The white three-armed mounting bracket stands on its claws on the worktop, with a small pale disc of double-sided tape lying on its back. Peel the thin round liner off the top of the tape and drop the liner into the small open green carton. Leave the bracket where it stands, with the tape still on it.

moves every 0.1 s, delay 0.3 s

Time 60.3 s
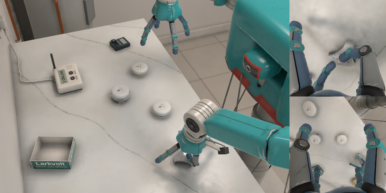C544 R516643457500600500533500406126t500427623i572500623m500572623r428500623e510623521 L530701393491597522531524408014t500512605i586500616m500484610r410500614e584625334

hold
L502509501499500498500t500502506i499500501m500507498
L502508501497500498500t500501505i495500503m500510496r502500501
L502506501496500497500i494500503r503500502
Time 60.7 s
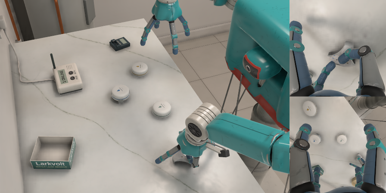C544 R516643457499600500533500406126t500427623i572500623m500572623r428500623e510623521 L530701393490596526531528409013t500511603i586500616m500484610r410500614e586626332

L502505501496500497500i494500503r504500503
L502504501496500497500t500500504i494500503r506500504
L502503500496500497500
L502502499496500497500i496500502r502500502
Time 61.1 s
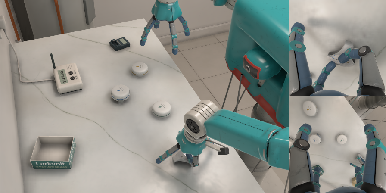C544 R516643457500600500533500406126t500427623i572500623m500572623r428500623e510623521 L530701393492597521531523408013t500511605i582500618m500485610r412500615e585625334

L502501499496500497500r502500501
hold
Lt500500502m500506497r499500499
Li499500501
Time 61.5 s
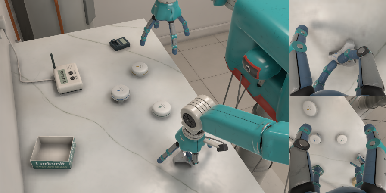C544 R516643457500600500533500406126t500427623i572500623m500572623r428500623e510623521 L530701393495599516532517407008t500509606i578500621m500488609r417500618e582624336

Lr495500497
L502501499t500500502m500506497
hold
hold
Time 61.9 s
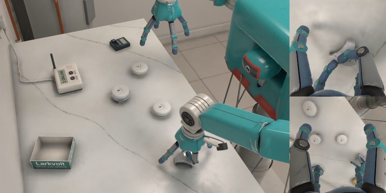C544 R516643457500600500533500406126t500427623i572500623m500572623r428500623e511622521 L530701393496599514532515406005t500508606i576500621m500491609r420500620e581623337

hold
Lt500501503m500503499
Lt500502503i501500499m500501499r498500498
L501501499i504500498m500500501r496500497
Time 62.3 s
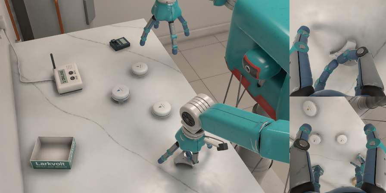C544 R516643457500600500533500406126t500427623i572500623m500572623r428500623e511623521 L531701393496599514532515406002t500508606i576500622m500492609r417500619e581623337

Lt500503504i507500496m500499501r495500496
Lt500504504i510500494m500497502r492500494
Li511500493r490500493
Li510500493r490500493
L501500500498500499500i508500495r492500493
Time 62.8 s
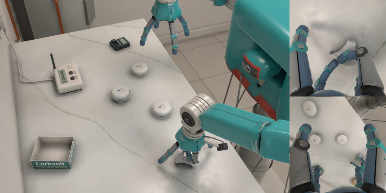C544 R516643457500600500533500406126t500427623i572500623m500572623r428500623e510623521 L531701393496599514532515406002t500507607i577500621m500492609r417500619e581623337

L501499500497500499500
L501498500496500499500i504500497
L501497500496500499500
L501497500496500499500
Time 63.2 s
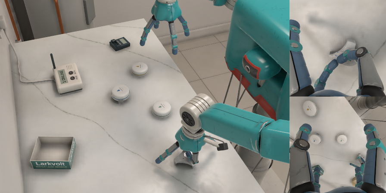C544 R516643457500600500533500406126t500427623i572500623m500572623r428500623e510623521 L531701393496599513532514406002t500507607i590500613m500492609r408500613e581623338

L500496500497500499500
L500496501497500499500
L501496501496500499500e496493507
Lr499500500
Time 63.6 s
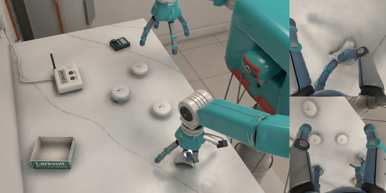C544 R516643457500600500533500406126t500427623i572500623m500572623r428500623e510623521 L531700393498600507532508406007t500510609i594500611m500490611r406500610e579621340

hold
L501498500
Lr501500501
hold
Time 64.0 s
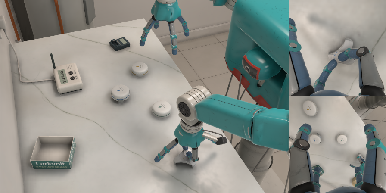C544 R516643457500600500533500406126t500427623i572500623m500572623r428500623e510623521 L531700393499600503532503405008t500511610i594500610m500489611r406500610e578619342

L501500501501501500500
L501501500503501501500
L501501500503500501500r499500499
L501501500503500501500
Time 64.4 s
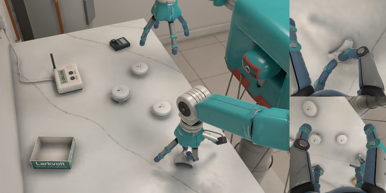C544 R516643457500600500533500406126t500427623i572500623m500572623r428500623e511623521 L531700393499600503532503405008t500511610i594500610m500489611r405500610e578619342

L501502501503500501500
L501503501504500502500
L501502500505500502500m500501500r499500499
L501502499505500502500t500500502i498500502m500502499r501500500
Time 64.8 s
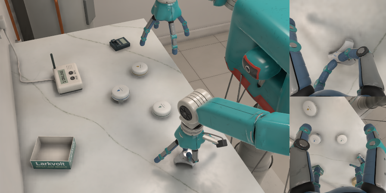C544 R516643457500600500533500406126t500427623i572500623m500572623r428500623e510623521 L531700393498600508531508405008t500510609i594500610m500489611r406500610e579621340

L502502499506500502500t500500502i497500503r501500501
L502502499506500502500i496500503r501500501
L501502500507500502500t500502503i496500503m500501500
L501502500507500502500t500504503i499500500m500501500r499500499
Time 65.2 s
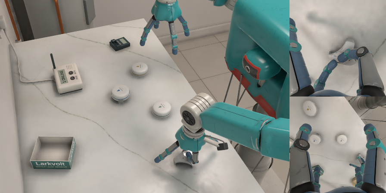C544 R516643457500600500533500406126t500427623i572500623m500572623r428500623e510623521 L530701393495599514531515406007t500509608i594500611m500489611r407500612e581622338

L502502499506500502500i502500499r498500498
L502503499506500502500i503500498
L501503500507500502500i503500498r497500497
L501503500507500502500
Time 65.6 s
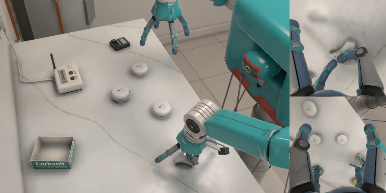C544 R516643457500600500533500406126t500427623i572500623m500572623r428500623e510623521 L530700393492597524530525408005t500507607i590500613m500489611r408500612e585624334

L501504499507500502500i502500498
L501504500506500502500
L502505500504500501500
hold
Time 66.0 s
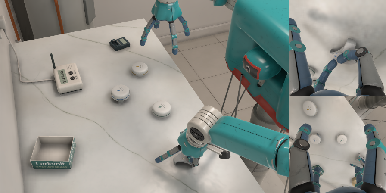C544 R516643457500600500533500406126t500427623i572500623m500572623r428500623e510623521 L530700393489594532529534411005t500507607i593500612m500489611r409500613e588626331

hold
L501504501496500497500
L501503501491500495500
L501501501489500495500
